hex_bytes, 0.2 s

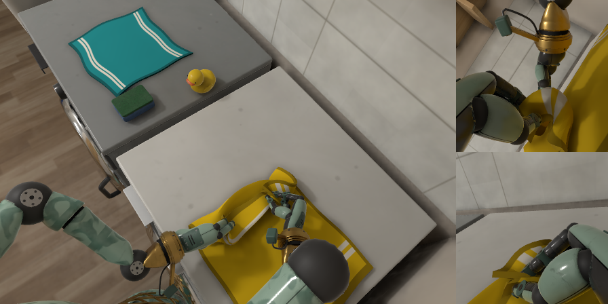R 148 675 224, -51 53 68, 79 -4 62, 0, tips 12 24 104, 16 33 102, 5 38 53. L 32 675 146, 55 71 44, -70 68 -21, 0, tips 14 -46 99, 13 -56 105, 5 -38 53. Camera 710, 5 90 44, 100 -6 0

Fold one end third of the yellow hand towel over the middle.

95881581E7DD81B867FFF80080080080080080080080080071476B75080279192FFFF800800800800800800800800800
